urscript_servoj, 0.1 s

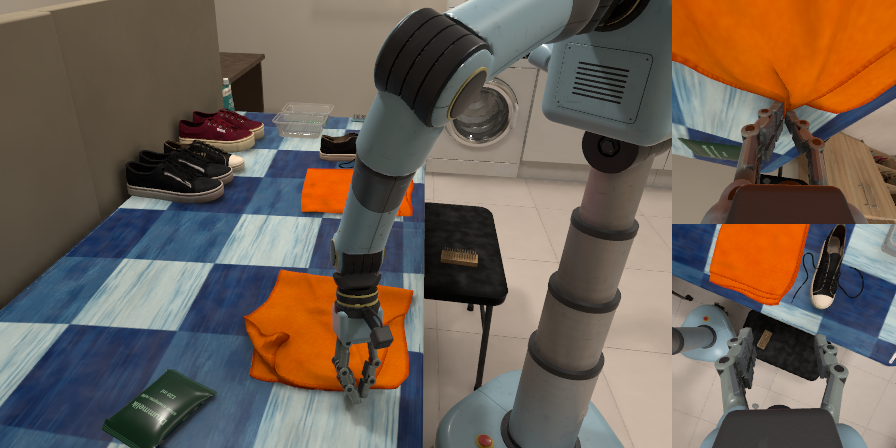R joints 47 5 74 29 -108 -61, 620 -190 1048, 18 39 -90, 94 -35 3, 75. L joints -66 77 99 54 -43 4, 38 594 767, -25 16 -96, -34 -94 -7, 3. Torso joints 533. Camera -406 968 1391, 70 -52 -49, -59 -81 1
servoj([0.8186, 0.0866, 1.2980, 0.5034, -1.8928, -1.0677]) # right
rq_move(72) # right
servoj([-1.1479, 1.3407, 1.7232, 0.9399, -0.7583, 0.0754]) # left
rq_move(249) # left
set_torso([0.533])

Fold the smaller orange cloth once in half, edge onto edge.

servoj([0.8199, 0.0868, 1.2944, 0.5034, -1.8912, -1.0688]) # right
servoj([-1.1230, 1.3576, 1.7374, 0.9875, -0.8309, 0.0871]) # left
rq_move(255) # left
